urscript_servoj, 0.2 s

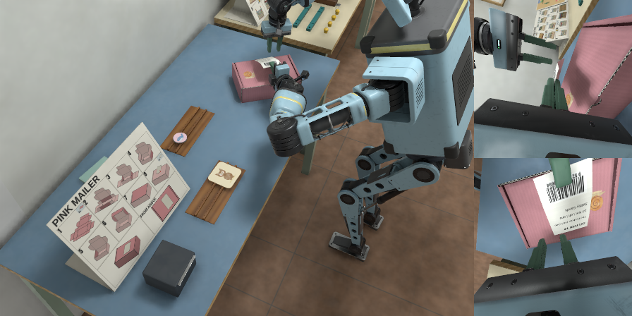R joints 133 4 -117 70 -65 72 -75, 567 -4 961, 4 0 -100, 71 70 3, 28. L joints 95 53 -100 123 -35 -32 -164, 525 87 954, 73 -67 -13, -9 9 -99, 0. Torso joints 420. Base. Camera -68 1337 2041, 33 -55 -77, -86 -52 0
servoj([2.3258, 0.0620, -2.0377, 1.2300, -1.1416, 1.2609, -1.3139]) # right
rq_move(190) # right
servoj([1.6582, 0.9307, -1.7476, 2.1517, -0.6061, -0.5638, -2.8684]) # left
rq_move(255) # left
set_torso([0.420])
set_base([0.000, 0.000, 0.0000])

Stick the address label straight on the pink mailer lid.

servoj([2.3039, 0.0074, -2.0466, 1.1260, -1.1383, 1.3071, -1.3556]) # right
servoj([1.7245, 0.8476, -1.8377, 2.1116, -0.6477, -0.5725, -2.7916]) # left
